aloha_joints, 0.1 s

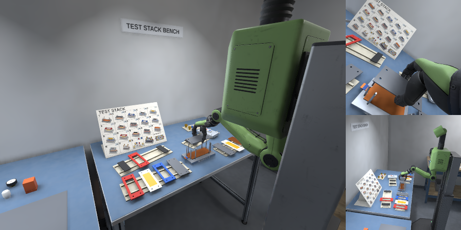R joints -10 4 126 -72 5, 436 -175 131, 13 -1 -99, 99 -5 13, 53, tips 16 12 124, 24 81 125, 6 80 125, -10 43 55. Torso joints 829. Base. Camera -155 440 559, 77 -55 -32, -58 -81 1
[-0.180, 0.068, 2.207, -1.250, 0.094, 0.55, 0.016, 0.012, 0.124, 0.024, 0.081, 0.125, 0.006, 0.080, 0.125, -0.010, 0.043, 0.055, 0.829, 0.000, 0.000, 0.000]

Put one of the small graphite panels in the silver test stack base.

[-0.191, 0.073, 2.197, -1.229, 0.099, 0.40, 0.016, 0.027, 0.122, 0.023, 0.073, 0.125, 0.006, 0.073, 0.124, -0.010, 0.043, 0.055, 0.829, 0.000, 0.000, 0.000]
